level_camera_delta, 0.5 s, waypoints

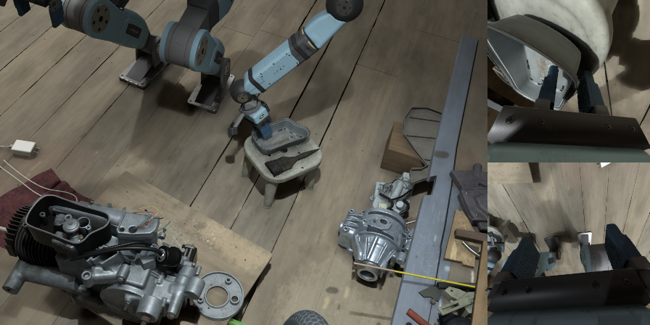R -466 832 1173, 0 100 0, -92 0 39, 94. L 159 1256 1203, 47 88 -10, -51 36 79, 30. Camera 1451, 6 76 64, 100 -7 0

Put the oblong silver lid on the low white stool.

R500500500 L485458503500500500501
